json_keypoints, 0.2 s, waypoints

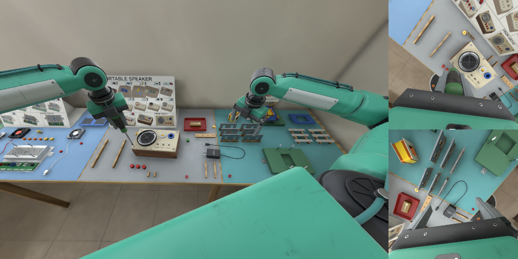R 425 -373 185, 0 0 -100, -94 -34 0, 110. L 569 128 232, 4 2 -100, 21 -98 -1, 29. Base. Head -20 49. Camera 128 -28 610, 62 -23 -75, -34 -94 0
{"right": {"points": [424.2, -373.5, 304.7, 485.8, -351.1, 185.0, 363.6, -395.3, 184.4]}, "left": {"points": [564.2, 126.4, 351.6, 574.3, 104.4, 231.6, 564.0, 152.1, 231.9]}, "base": [0.0, 0.0, 0.000], "head": [-0.351, 0.849]}

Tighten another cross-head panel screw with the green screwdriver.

{"right": {"points": [424.0, -373.6, 304.6, 485.6, -351.2, 184.9, 363.3, -395.4, 184.4]}, "left": {"points": [565.0, 127.0, 350.9, 574.8, 122.5, 231.0, 561.7, 137.6, 231.0]}, "head": [-0.352, 0.849]}
